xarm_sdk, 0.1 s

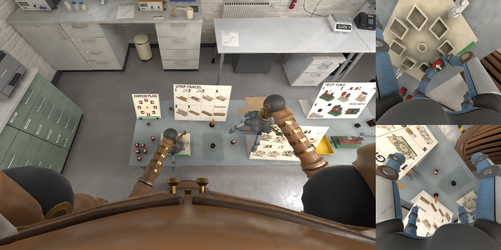R 461 -365 296, 0 0 -100, 0 100 0, 195, tips 0 -110 179, 109 0 179, 0 109 179, -109 0 179. L 428 95 44, 0 0 -100, 1 -100 0, 36, tips 0 28 180, 146 0 157, 0 -28 179, -144 0 160. Base. Head 0 63. Camera 97 -3 1105, 45 0 -89, 0 -100 0
right.set_servo_cartesian([461.1, -364.9, 296.3, 179.9, -0.1, 180.0])
right.set_gripper_position(850)
right.move_thumb(0.0, -109.6, 178.9)
right.move_index(109.4, -0.1, 179.0)
right.move_middle(0.0, 109.4, 179.0)
right.move_ring(-109.4, -0.1, 179.0)
left.set_servo_cartesian([427.7, 94.6, 43.9, 179.9, -0.2, 0.3])
left.set_gripper_position(157)
left.move_thumb(0.0, 27.9, 179.5)
left.move_index(146.3, 0.1, 157.3)
left.move_middle(-0.2, -27.7, 179.0)
left.move_ring(-143.7, 0.0, 159.6)
base.move(0.0, 0.0, 0.0)
head.move(-0.1, 63.0)

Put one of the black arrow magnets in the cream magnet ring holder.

right.set_servo_cartesian([461.0, -365.0, 296.3, 179.9, -0.1, 180.0])
left.set_servo_cartesian([427.7, 94.6, 51.4, 180.0, -0.2, 0.3])
left.set_gripper_position(158)
left.move_thumb(0.0, 28.2, 179.7)
left.move_index(146.3, 0.1, 157.7)
left.move_middle(-0.2, -28.2, 178.2)
left.move_ring(-146.2, 0.0, 157.3)
base.move(0.0, -0.1, 0.0)
